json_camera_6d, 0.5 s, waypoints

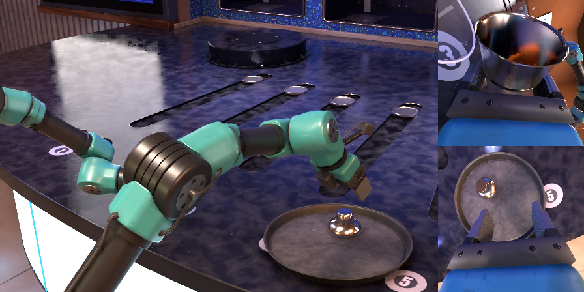R 286 87 1400, 50 60 63, 61 27 -74, 68. L -142 99 1679, 99 9 -10, -3 -58 -82, 79. Camera 823, -5 -92 -38
{"right": {"position": [0.286, 0.087, 1.400], "rotation": [0.615, -0.753, 0.233, 0.613, 0.271, -0.742], "gripper": 0.068}, "left": {"position": [-0.142, 0.099, 1.679], "rotation": [0.129, -0.813, 0.568, -0.031, -0.576, -0.817], "gripper": 0.079}}

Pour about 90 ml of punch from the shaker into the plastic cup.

{"right": {"position": [0.286, 0.087, 1.400], "rotation": [0.616, -0.752, 0.233, 0.612, 0.272, -0.742], "gripper": 0.068}, "left": {"position": [-0.143, 0.093, 1.680], "rotation": [0.130, -0.768, 0.627, -0.040, -0.636, -0.771], "gripper": 0.065}}
